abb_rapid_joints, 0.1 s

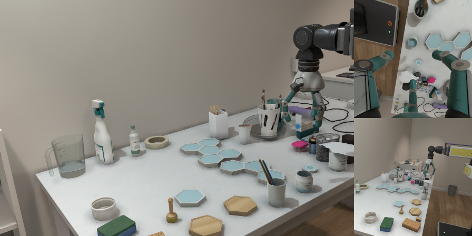R joints -1 8 8 0 -90 17, 508 12 248, 1 0 -100, 96 -27 1, 91, tips 0 -54 147, 46 27 147, -46 26 147. Torso joints 774. Camera -177 921 615, 81 -51 -30, -55 -83 -8
MoveAbsJ [-1.5,8.1,8.1,0.1,-89.7,17.4], vmax, fine, tool0;
g_MoveTo 91.1;
Set_thumb [0.0,-53.8,146.9];
Set_index [46.4,26.8,146.7];
Set_middle [-46.4,26.3,147.0];
Set_torso [774.5];

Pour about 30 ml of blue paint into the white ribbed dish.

g_MoveTo 91.4;
Set_thumb [0.0,-53.6,146.9];
Set_index [46.3,27.5,146.8];
Set_middle [-46.7,26.6,147.0];
Set_torso [746.7];
